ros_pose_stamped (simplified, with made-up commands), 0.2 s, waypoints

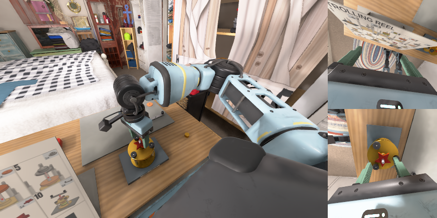R 437 -135 146, 1 0 -100, 98 22 1, 60. L 436 283 338, 0 0 -100, 0 -100 0, 110. Base. Head -38 39. Camera 184 -53 496, 61 -48 -63, -62 -79 0
right_pose: {position: {x: 0.4373, y: -0.1347, z: 0.1456}, orientation: {x: 0.626, y: 0.780, z: 0.004, w: 0.004}}
right_gripper: {position: 0.0603}
left_pose: {position: {x: 0.4363, y: 0.2826, z: 0.3380}, orientation: {x: 1.000, y: 0.001, z: 0.000, w: 0.001}}
left_gripper: {position: 0.1100}
base: {forward: 0.0000, left: 0.0000, turn_left: 0.000}
head: {pan: -0.663, tilt: 0.681}

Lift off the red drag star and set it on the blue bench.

right_pose: {position: {x: 0.4357, y: -0.1355, z: 0.1293}, orientation: {x: 0.626, y: 0.779, z: 0.004, w: 0.004}}
left_pose: {position: {x: 0.4363, y: 0.2826, z: 0.3379}, orientation: {x: 1.000, y: 0.001, z: 0.000, w: 0.001}}
base: {forward: -0.0002, left: -0.0001, turn_left: 0.000}
